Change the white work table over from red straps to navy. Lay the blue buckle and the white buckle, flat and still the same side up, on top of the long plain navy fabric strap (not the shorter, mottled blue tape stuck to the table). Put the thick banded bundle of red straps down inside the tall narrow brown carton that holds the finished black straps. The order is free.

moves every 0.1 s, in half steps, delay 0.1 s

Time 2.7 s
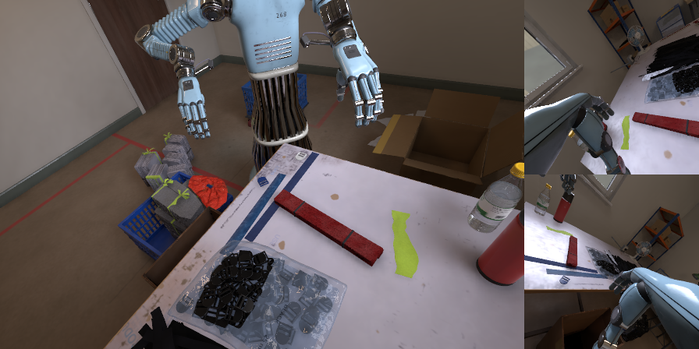C545 R431623444500600500519500402108t516523626i525655627m507655627r489656622l472656603e373576538 L545599402500600500481500598108t516477626i525345627m506345627r489344622l472344603e569602488

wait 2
Rr500488503l500497502
Rr499453501l502470515
Ri501500500r500421477l507429508
Rr502427450l509414472
Rr502459453l504443448
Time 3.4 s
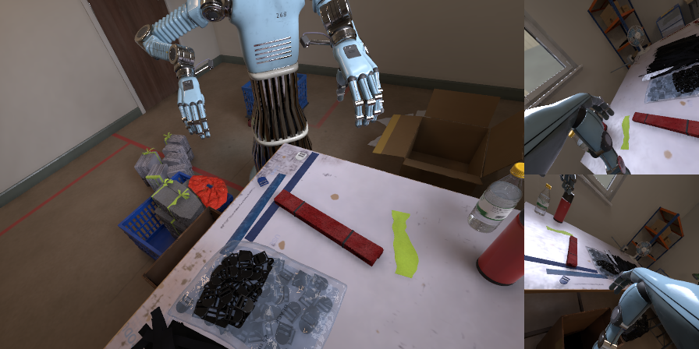C545 R431623444500600500519500402108t516523626i525655627m507655627r488587611l477600617e373576538 L545599402500600500481500598108t516477626i525345627m506345627r489344622l472344603e569602488

Rr501489478l502479459
Rr501499496l500498480
Rr500499497
Rt500501500i500498500m500498500r500499495l501500495
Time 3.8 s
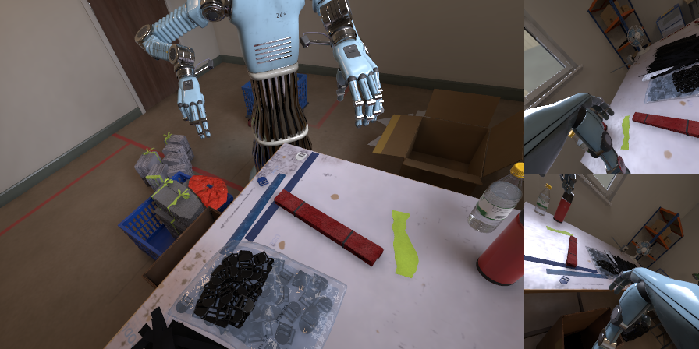C545 R431623444500600500519500402108t516523627i526655627m507655627r490564576l479561568e373576538 L545599402500600500481500598108t516477626i525345627m506345627r489344622l472344603e569602488

R504500493499502498500t500508501i500490500m500490500 L510498499498498499500
R510502483499506496500i500499500m500499500 L526498497495494497500
R518508460498514492500t500506501i500497501m500497501r500500497l501500498 L552496492491486496500
R530512434496520486500t500502500i500496500m500496500r500500499l501500500 L578490489484480496500
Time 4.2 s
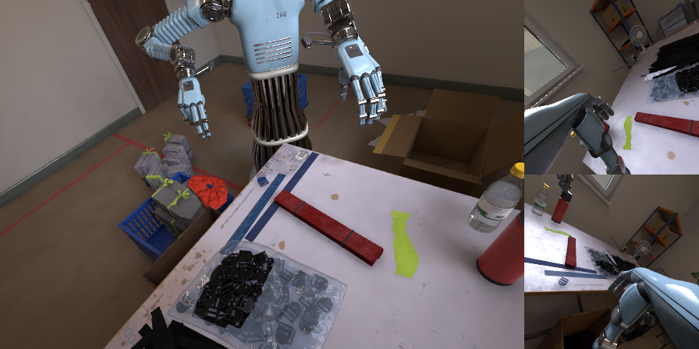C545 R432623441502600500516499401104t516530627i526651628m507651627r490563572l479561562e375581534 L549599401501600497477503597108t516477626i525345627m506345627r489344622l472344603e571602490

R552520424493528481500t500501501i500496499m500496499 L595488491481476493500
R575528430491536475500t500502499i500497499m500496499 L602484495481476493500
R589530445490540472500t500506502i500498501m500497501r500500499l501500500 L604486509481476493500
R594532458490542472500t500501499i500499500m500499500 L606490523481478493500
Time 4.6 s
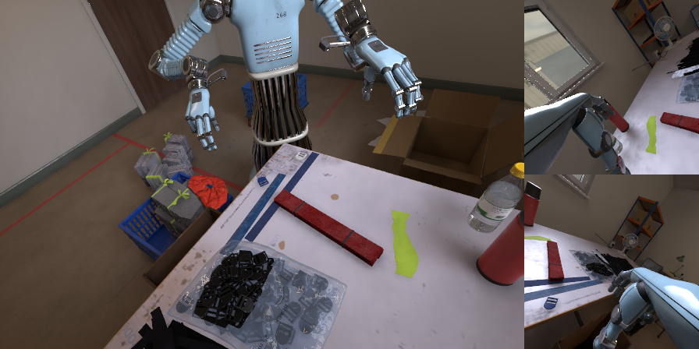C545 R446629425517598493492494401097t516532628i526646627m506645627r490563572l479561562e392607519 L571596399508599485461517590108t516477626i525345627m506345627r489344622l472344603e578604497

R597530460490544472500t500502501i500498501m500498501 L600492533483480492500
R595528452490544470500t500504500i500495500m500495500r500500497l500500498e646580467 L595490539485480492500
R588530441490544470500t500497500i500501500m500501500r500500499l501500500e642554464 L595492545488482493500e538508556
R582532437492544471500t500498499r500500501l501500502e637536463 L594492551490486492500e540506564
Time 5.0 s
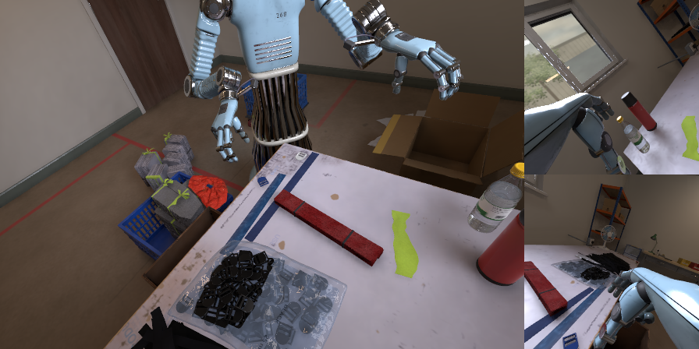C545 R467635414534591478458493409090t516535629i526642628m506641628r491563570l479561561e423625511 L593593406516595474449531580108t516477626i525345627m506345627r489344622l472344603e586607509

R581534439493540473500t500499498i500503499l501500502e622518461 L592492558492488494500e536506565
R578538444492534477500e587498448 L587492562492488494500e530504565
R566544453493524483500t500501499e546486440 L578492560492488494500e525504562
R548552462495514491500t500500499e518482443 L573494555495488495500e520502559
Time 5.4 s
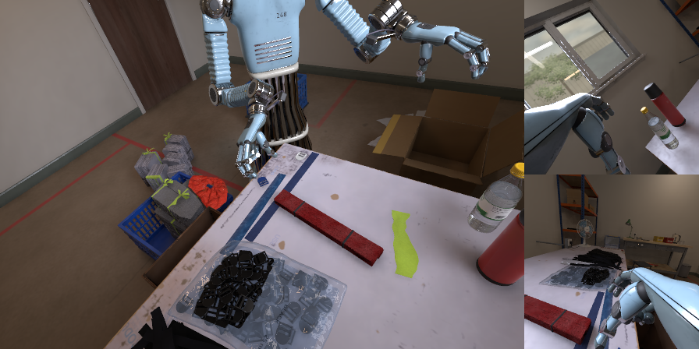C545 R485642400542582462434499425095t516534627i526645627m506645627r491563572l480561562e443626499 L613592419523592470444538573108t516477626i525345627m506345627r489344622l472344603e593608523

R528548472e508484461 L559496542495490495500
R514534482e501488473 L541496528
R504520491e495494483 L521498515499496498500
R499508496 L505498505
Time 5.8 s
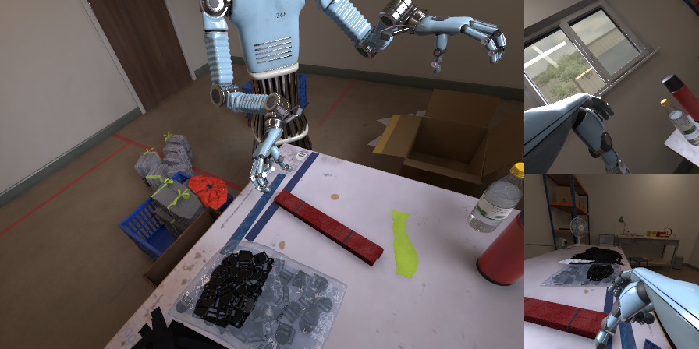C545 R491650394542581459431499428095t516534626i526645627m506645627r491563572l480561562e444623493 L625591427527591468441542569108t516477626i525345627m506345627r489344622l472344603e595608530

L500498500
hold
hold
Re485488481
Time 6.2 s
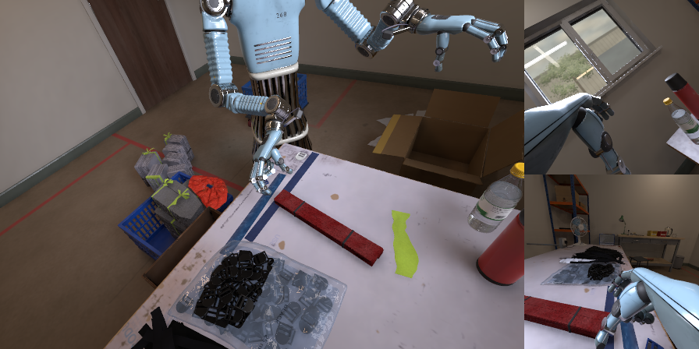C545 R491651394542581459431500427095t516534626i526645627m506645627r491563572l480561562e444623492 L625591427528591469440542568108t516477626i525345627m506345627r489344622l472344603e595608530

Re463472454
Re455460440
Re458454437
Re465450437
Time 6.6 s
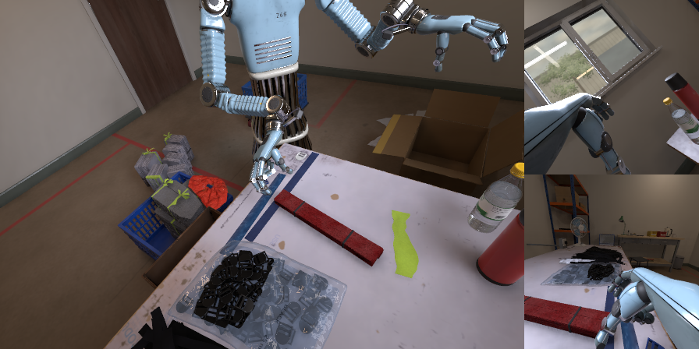C545 R491652394542581459431499428095t516534626i526645627m506645627r491563572l480561562e437618484 L625591427528591469440542568108t516477626i525345627m506345627r489344622l472344603e595608530

R500500500502500499500e471446437
Re479440437
Re486436442
Re493436444
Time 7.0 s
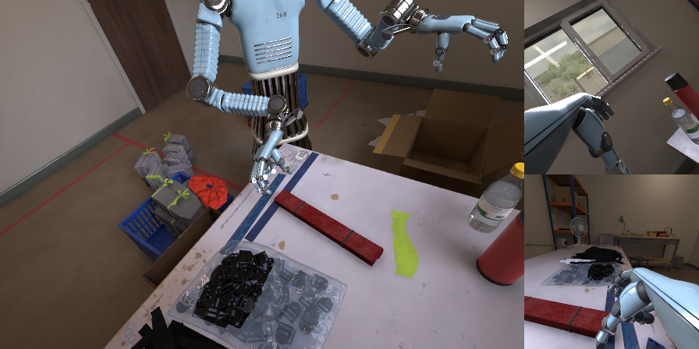C545 R491652393543580459431499428095t516534626i526645627m506645627r491563572l480561562e431607471 L626591427528591469440542568108t516477626i525345627m506345627r489344622l472344603e595608530

R498498501e498436447
Re501454465
R498498501
hold
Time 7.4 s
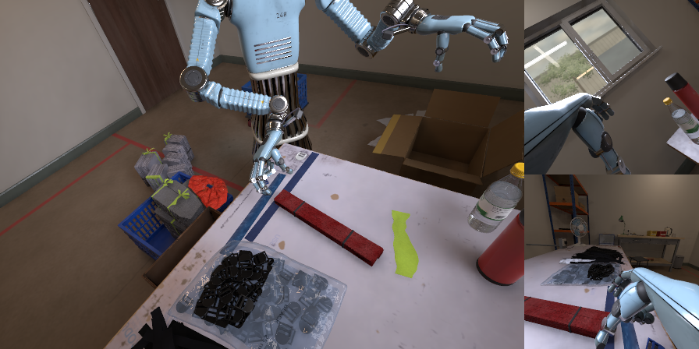C545 R491652394543581459431500428095t516534626i526645627m506645627r491563572l480561562e430594461 L626591427528591469440542568108t516477626i525345627m506345627r489344622l472344603e595608530

hold
hold
R505508497t500505501i500494501m500495500
R510518491
R517534485m500495500
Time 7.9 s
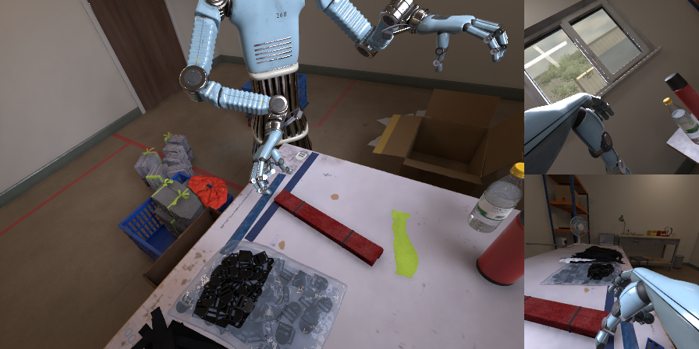C545 R492653393543581459431500428089t516536627i526642627m506642627r491563572l480561562e432595461 L625591427528591469440542568108t516477626i525345627m506345627r489344622l472344603e595608530

R520544482t500503500i500498500r500500499
R519544485t499500500i500501500m501500500
R513538488t499500500i500500499m501500500e534512503
R509530494e525506502
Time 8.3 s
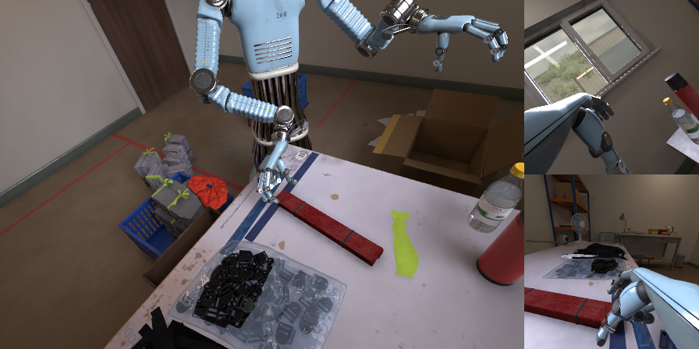C545 R496662389542581460431500428084t516539627i526639628m507640627r491563572l480561562e440599462 L626591427528591469440542568108t516477626i525345627m506345627r489344622l472344603e595608530

R505522497
R502512499t501500500m499500500
hold
hold
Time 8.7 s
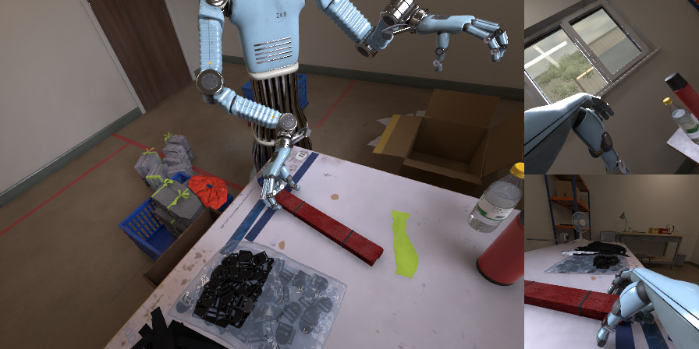C545 R497666388543581459431500428084t516539627i526639627m506640627r491563572l480561562e442600462 L625591427528591469440542568108t516477626i525345627m506345627r489344622l472344603e595608530

Rt500504500i500494500m500495500
hold
Rt500505500i500494500m500495500
Rt500505500i500494500m500495500
Rt500505500i500494500m500495500
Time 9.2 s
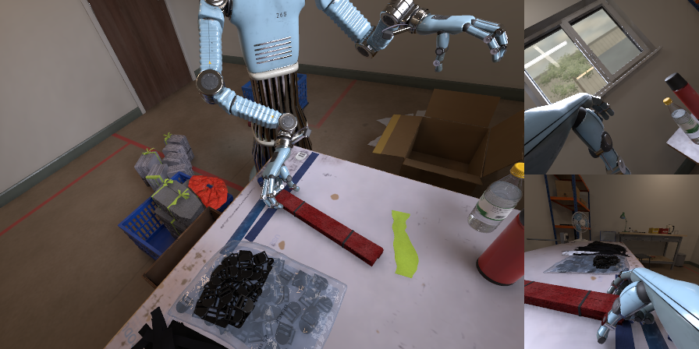C545 R497666388543581459431500428074t516543628i526633627m507635627r491563572l480561562e442600462 L625591427528591469440542568108t516477626i525345627m506345627r489344622l472344603e595608530

Rt500505500i500500501m500495500
Rt499505500m500495500
Rt499505500i500503500m500495500
Rt500505500m500495500
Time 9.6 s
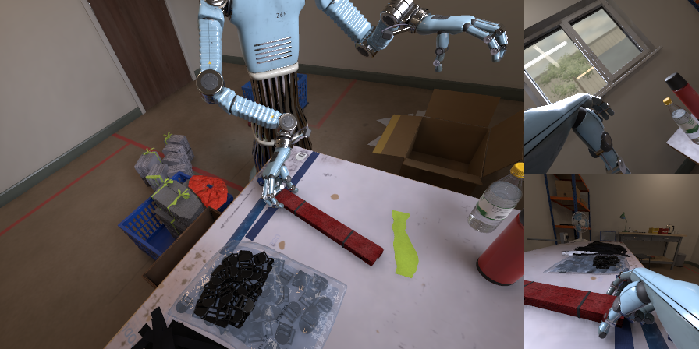C545 R497666388543581459431500428062t516551628i526631628m506628627r491563572l480561562e442599462 L625591427528591469440542568108t516477626i525345627m506345627r489344622l472344603e595608530

Rt500505500m500501500
Rt500505500
Rt500501500i500498500m500498500
Rt500506500i499494500m500493499r500500497l500500498
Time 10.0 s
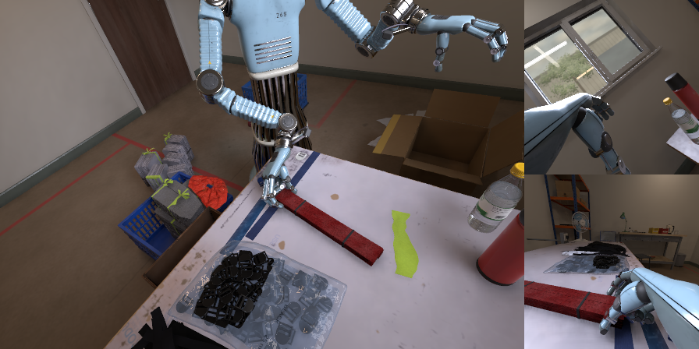C545 R497666388543581459431500428057t516556628i526632627m506627627r491563572l480561562e442599462 L625591427528591469440542568108t516477626i525345627m506345627r489344622l472344603e595608530

Rt501511500i499490501m500489499r500499496l501500496
Rt501514499i499491500m500490498
Rt501514498i500492500m500487498r499500496l501500497
Rt500513498i500492499r499500496l501500497
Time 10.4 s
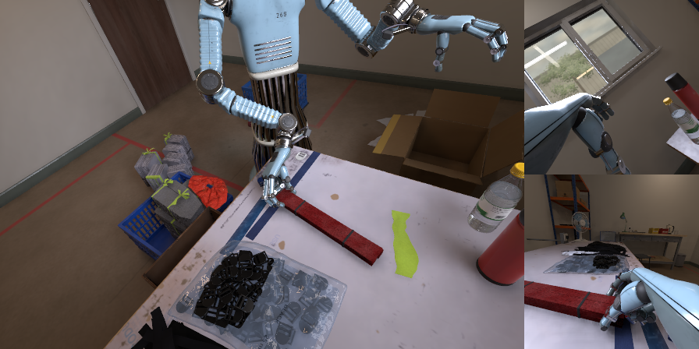C545 R497666388542581459431500428047t517561628i525625628m507624627r491562568l480561559e442599462 L625591427528591469440542568108t516477626i525345627m506345627r489344622l472344603e595608530

Rt500518497i500486499m500481498r500500496l500500497
Rr500500496l500500497
R499492498502500501500r500500496l500500497
R498478494505498505500
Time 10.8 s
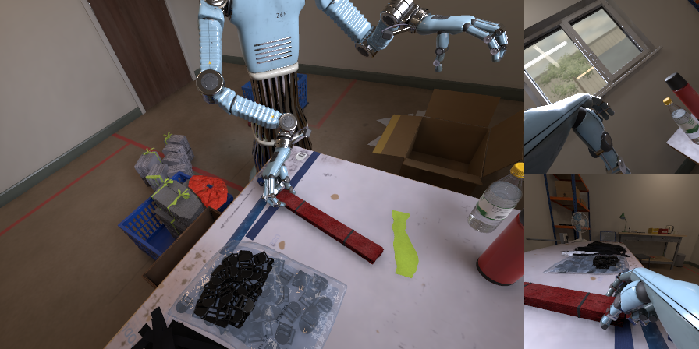C545 R497666388542582460431500428042t516563628i526622628m507621628r491561562l479561554e442599462 L625591427528591469440542568108t516477626i525345627m506345627r489344622l472344603e595608530

R496452485509496510500r499501497l500501497
R492422479515492517500
R491400473518488522500e480428458
R487392468521486525500r500502499e484416455
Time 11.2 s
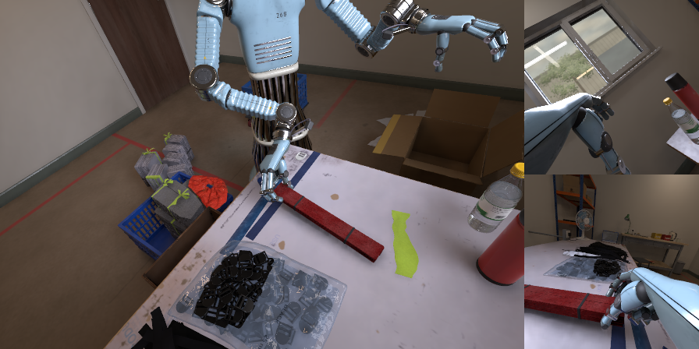C545 R495651385533590470435499424042t516563628i526622628m507621628r490562560l478562552e439589456 L625591427528591469440542568108t516477626i525345627m506345627r489344622l472344603e595608530

R484390465522484529500e491416459
R484392463525484531500e501416465
R488392462523482533500r499502499e513416470
R491394467524480537500e522418475
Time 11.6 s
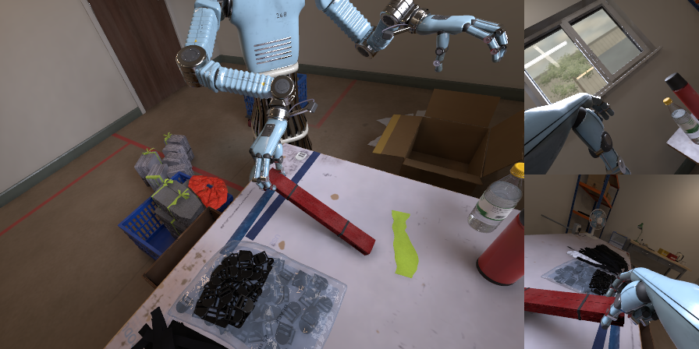C545 R491631378517598488443500418042t516563628i526622628m507621628r491563559l478562551e438575449 L625591427528591469440542568108t516477626i525345627m506345627r489344622l472344603e595608530

R496398476523482539500e534426481
R504404482521482540500e547430483
R514414490522484542500e561436490
R521424501520488542500e577446494
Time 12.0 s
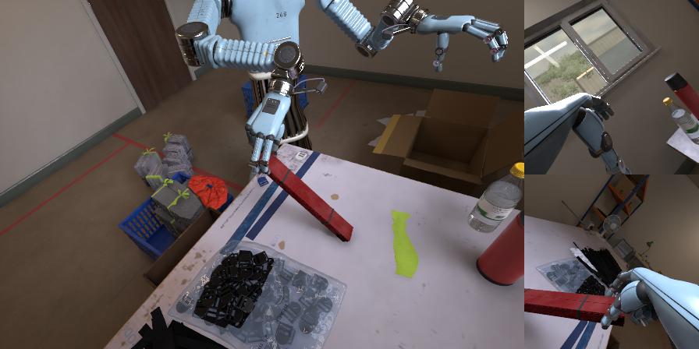C545 R490607374483598508457500410042t516563628i526622628m507621628r490565558l478562551e449555444 L625591427528591469440542568108t516477626i525345627m506345627r489344622l472344603e595608530

R514428513517494541500
R496430522516500535500
R463434518511502524500
R429440505505504511500
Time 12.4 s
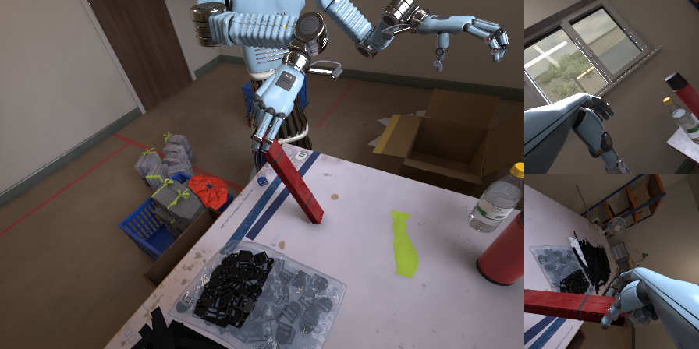C545 R489594378459589519459500409042t516563628i526622628m507621628r490565558l478562551e459548444 L626591427528591469440542568108t516477626i525345627m506345627r489344622l472344603e595608530

R402450497503506503500t502517497r500500499
R392466498502506499500e406474504
R388482501500506500500e407482508 L501500502
R388494501501508502500e414494513
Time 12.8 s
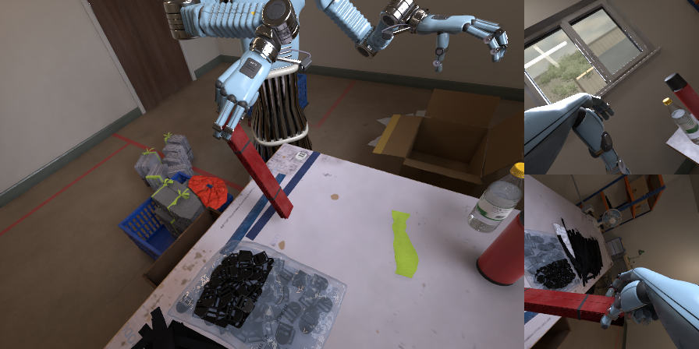C545 R465584378457588522455500411042t516563627i526622628m507621628r490564558l478562551e439541445 L625591427528591468440542568108t516477626i525345627m506345627r489344622l472344603e595608530

R388500501502508501500e418498518
R386504499502508499500e421498521 L498500501
R383500496500508500500e424492526 L498498501
R381496497501506502500
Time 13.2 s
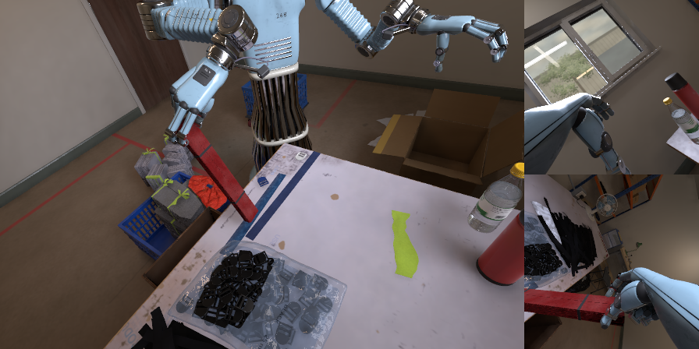C545 R443585378458587525450501413042t516563627i526622628m507621628r490564558l478562551e425540448 L625591427528591469440542568108t516477626i525345627m506345627r489344622l472344603e595608530

R381494497502506501500
R384498498502508501500
R384498498501508502500
R384496498500506500500
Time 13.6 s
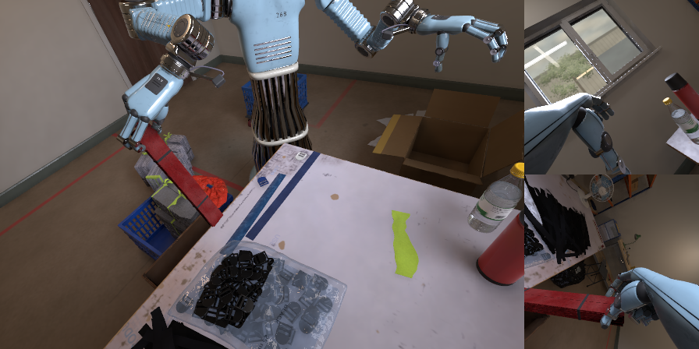C545 R417585377458586529446502416042t516563627i526622628m507621628r490564558l478562551e410539455 L625591427528591469440542568108t516477626i525345627m506345627r489344622l472344603e595608530

R384496498500506500500e453492533
R386500499499506502500e461492531
R393502502499506502500e466496528
R399500502500506500500
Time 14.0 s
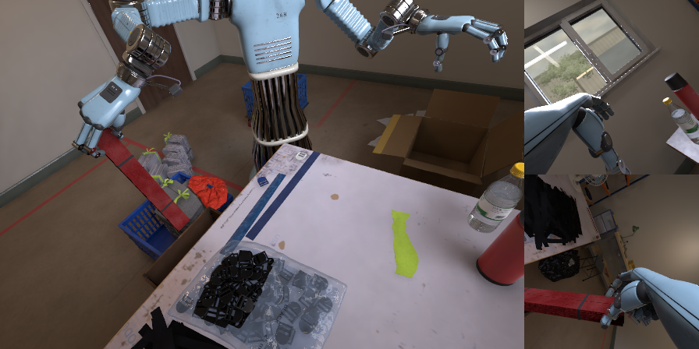C545 R391585377459585531442502419042t517563627i526622628m507621628r490564558l478562551e401538462 L625591427528591469440542568108t516477626i525345627m506345627r489344622l472344603e595608530

R418500501500504500500
R446500500
R473500499499502502500
hold
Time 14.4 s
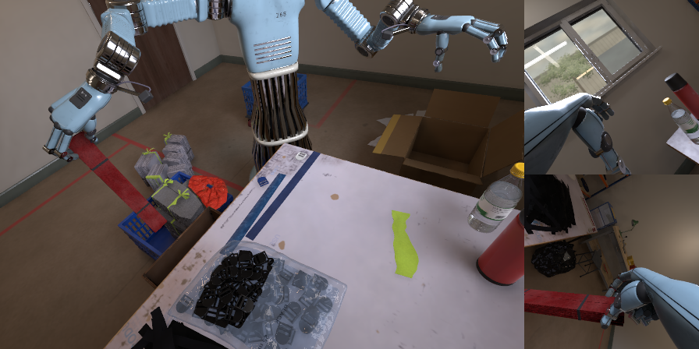C545 R375585377459585533439502420042t517563627i526622628m507621628r490564558l478562551e396539466 L625591427528591469440542568108t516477626i525345627m506345627r489344622l472344603e595608530

hold
hold
hold
hold
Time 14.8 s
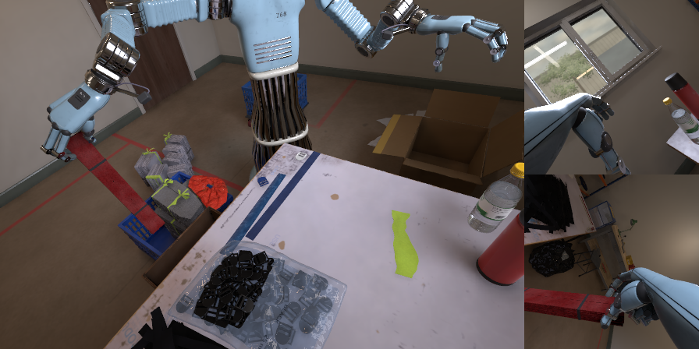C545 R375585377459585533439501421042t517563627i526622628m507621628r490564558l478562551e396539466 L625591427528591469440542568108t516477626i525345627m506345627r489344622l472344603e595608530

hold
R501504498e500506500 L502506501e498508501
R501512496e499520498 L503516503e494520502
R501520498e497534497 L503524503e491532498
R500528500e496540499 L502528501e490538494
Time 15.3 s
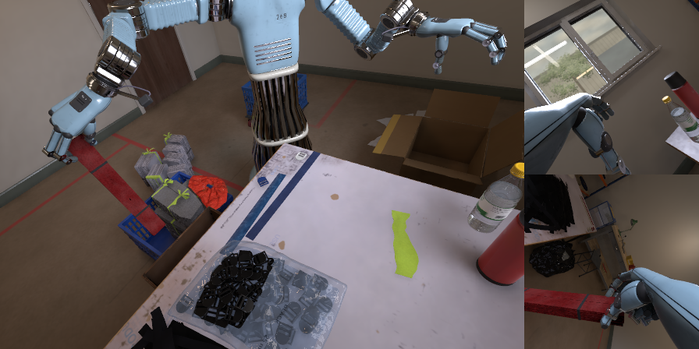C545 R375587377459585533439501421042t517563627i526622628m507621628r490564558l478562551e396541466 L626593427528591469440542568108t516477626i525345627m506345627r489344622l472344603e595610530

R500534500e494546500 L500534500e492544494
R500540500e493552498 L500540500e492548494
R500546500e493554498 L500548500e491552496
R500550500e493554498 L500552500e489554497
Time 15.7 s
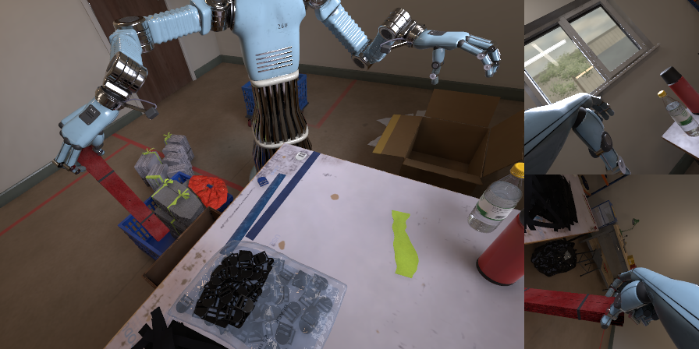C545 R375598377459585533439502421042t517563627i526622628m507621628r490564558l478562551e395554465 L626603427528591469440542568108t516477626i525345627m506345627r489344622l472344603e592622529

R500546500e493552498 L500550500e491552496
R500542500502500499500e493548498 L500542500e497548495
R501538502e495546497 L500538500e500546494
R501542502e493548498 L500544500e497548495
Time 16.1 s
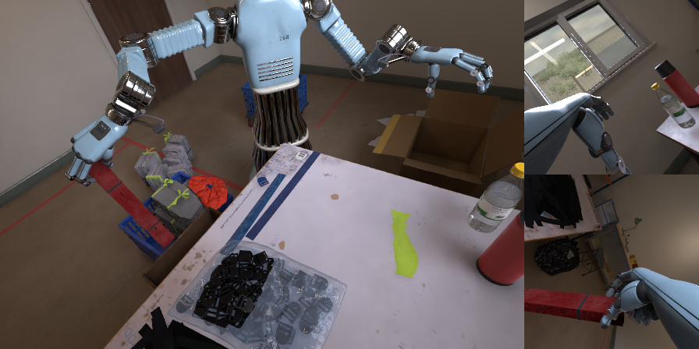C545 R375608377459585534439502420042t517563627i526622628m507621628r490564558l478562551e393565464 L626614427528591469440542568108t516477626i525345627m506345627r489344622l472344603e591634528

R500540500e493546498 L501542502e497546495
R500540500e493544498 L501540502e498546494
R500542500e493546498 L500542500e498546494
R500540500e493546498 L500542500e498546494
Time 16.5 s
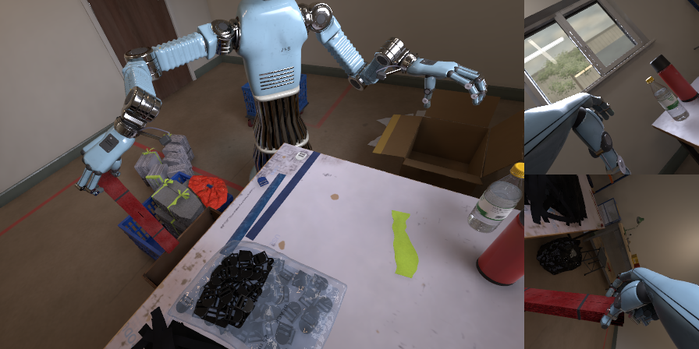C545 R375616377459585534439502420042t517563627i526622628m507621628r490564558l478562551e392573464 L626622427528591469440542568108t516477626i525345627m506345627r489344622l472344603e590642528

R500536500t502516497m499483496e493542498 L501538502e500544494
R501538502e493542498 L501540502502500499500e500546494
R500542500e493546498 L502544499e498546494
R500542500e495544497 L500542500e499546496
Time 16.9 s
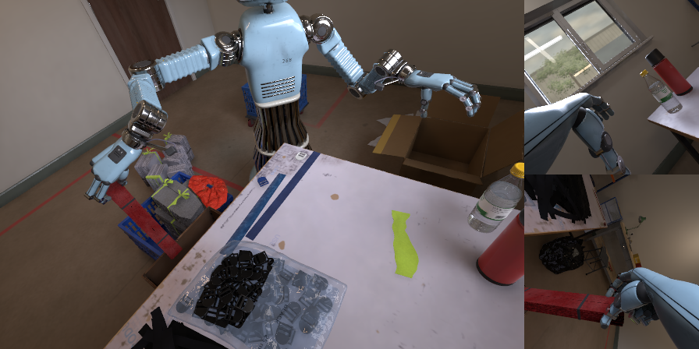C545 R375627376459585534439502420043t517563627i526622628m507621628r490564558l478562551e390586463 L626633427528591469440541569108t516477626i525345627m506345627r489344622l472344603e590654526

R500538500e495540497 L500538500e501544496
R501534502e495538497 L501538502e500544494
R501538502e493540498 L501540502e499546496
R500542500e495542497 L500542500e499546496
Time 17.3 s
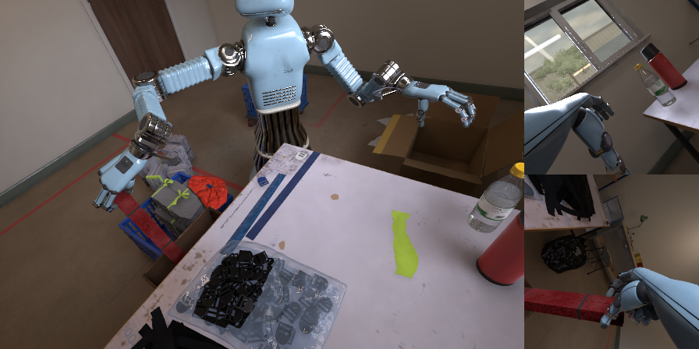C545 R375634376459585534439502421043t518563627i526622628m507621628r490564558l478562551e389592463 L626640427528591469440542569108t516477626i525345627m506345627r489344622l472344603e590662526

R500538500e495540497 L500538500e500544494
R500534500e495538497 L500536500e500544494
R501536502e495538497 L501538502e499544496
R501538502e495536497 L500540500e499544496
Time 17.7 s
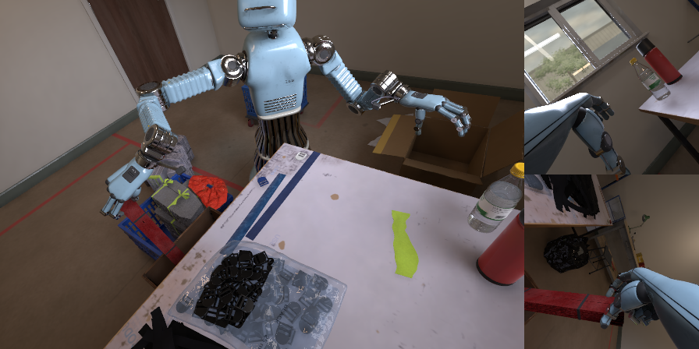C545 R375643376459585534439502420043t518563627i526622628m507621628r490564558l478562551e388601462 L626649427528591469440542569108t516477626i525345627m506345627r489344622l472344603e590672525

R501538502e495536497 L500540500e499544496
R500536500e495534497 L501536502e501544496
R500536500e495534497 L501538502e501544496
R501536502e496534499 L501538502e498544494
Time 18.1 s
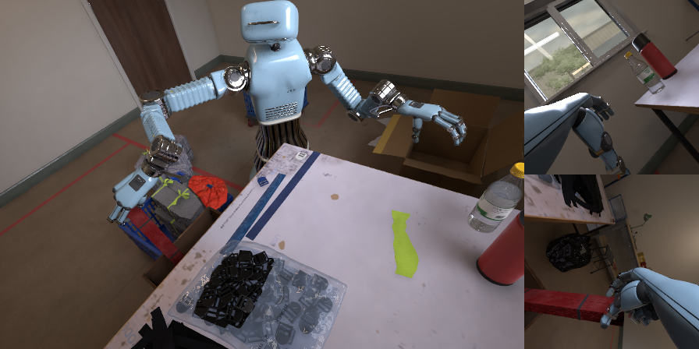C545 R375652376459585534439502420043t518563627i526622628m507621628r490564558l478562551e387609462 L626658427528591469440542569108t516477626i525345627m506345627r489344622l472344603e590682524

R501534502e496532499 L501538502e498544494
R501532502e496528499 L501534502498500501500e500544494
R501528502e496526501 L500530500e504542491
R500520500e496520501 L500522500e507538488
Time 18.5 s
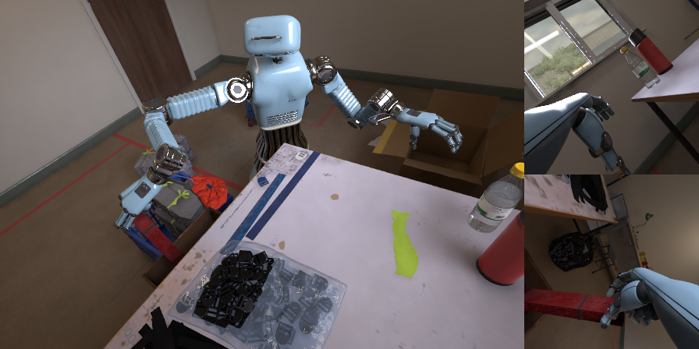C545 R375660377459585534439502420043t518563627i526622628m507621628r490564558l478562551e386616461 L626666427528591469440542568108t516477626i525345627m506345627r489344622l472344603e590691523

R501512502499500498500e498514501 L501512502e503526489
R501504502e499508502 L501508502e497514495
Rt500517498e499504502 L499500502e496506499
hold
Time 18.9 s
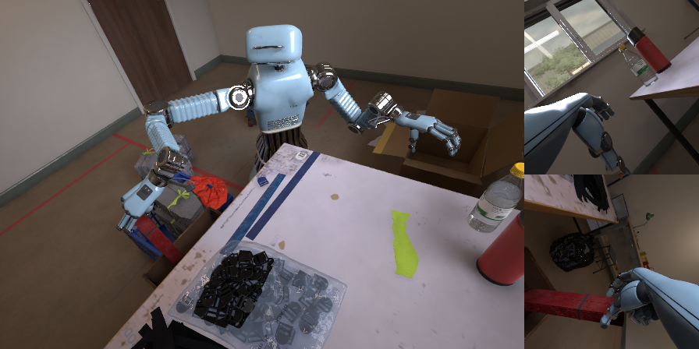C545 R375662377459585533440502420043t518563627i526622628m507621628r490564558l478562551e385619462 L626668427528591468440542568108t516477626i525345627m506345627r489344622l472344603e590697520

L500502500500500500500
R500500500498500501500
hold
R501506502
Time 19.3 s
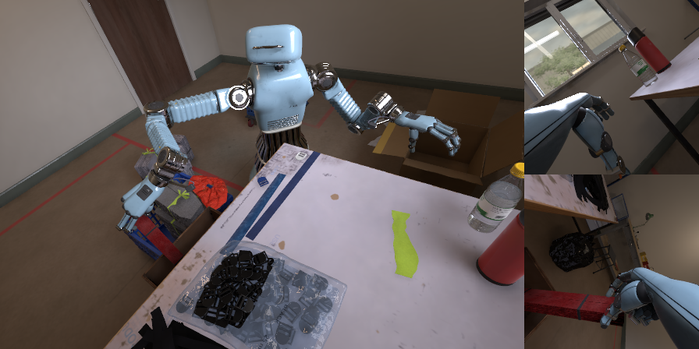C545 R375663377459585533440502420042t517563628i526622628m507621628r490564558l478562551e385619462 L626668427528591468440542568108t516477626i525345627m506345627r489344622l472344603e590697520

R500520500
R500544500
R500572500
R502596499
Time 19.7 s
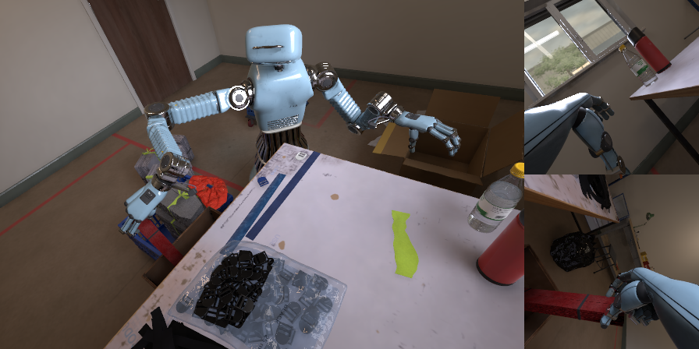C545 R375672377459585533440502420042t517563628i526622628m507621628r490564558l478562551e385623461 L626668427528591468440542568108t516477626i525345627m506345627r489344622l472344603e590697520

R502606501
R503612503
R502612501
R501614498
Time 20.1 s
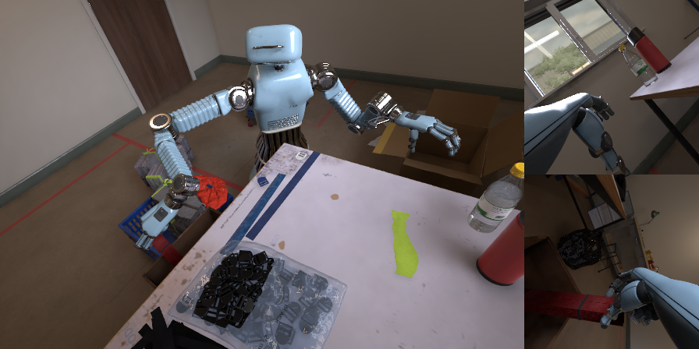C545 R375697377459585533439502420042t517563628i526622628m507621628r490564558l478562551e386637459 L626668427528591468440542568108t516477626i525345627m506345627r489344622l472344603e590697520

R503612495
R503612495e521564486
R499612498e524564489
R498608499e527568493
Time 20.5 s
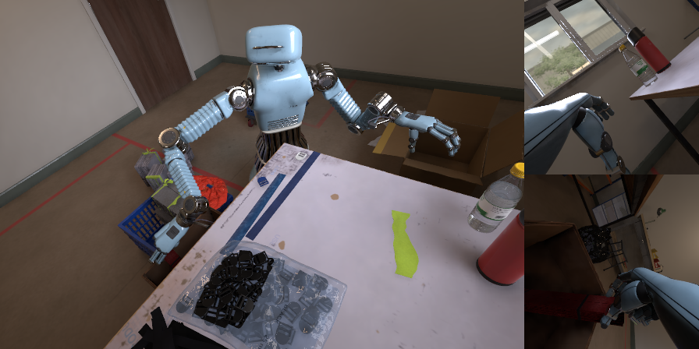C545 R375722376459585533439502420042t517563628i526622628m507621628r490564558l478562551e391652457 L626668427528591468440542568108t516477626i525345627m506345627r489344622l472344603e590697520

R498604501e529564494
R499600502
R501600502t499516497
R501600502
